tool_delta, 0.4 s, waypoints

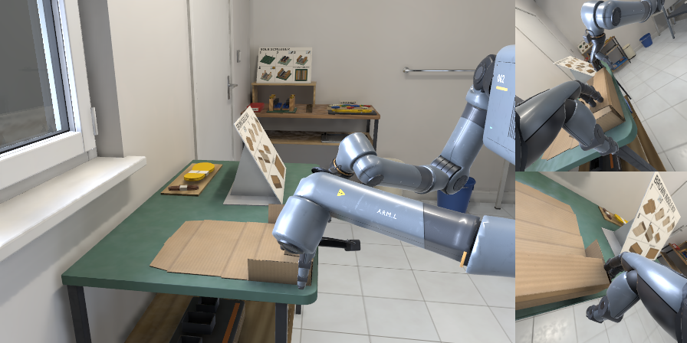R 162 437 1038, 0 100 0, -65 0 76, 61, tips 17 8 123, 27 86 125, 6 85 125, -16 85 121. L 85 421 737, 0 95 30, -4 30 -95, 81, tips 17 1 124, 28 -95 124, 6 -97 124, -17 -96 121. Base. Camera 489, 0 29 96, 100 1 0

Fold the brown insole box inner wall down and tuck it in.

R501499504501499501497t500500500i501514498m500481497r500500500 L502505507497501498484t500498500i500504500m500510501r500502500 B500500499
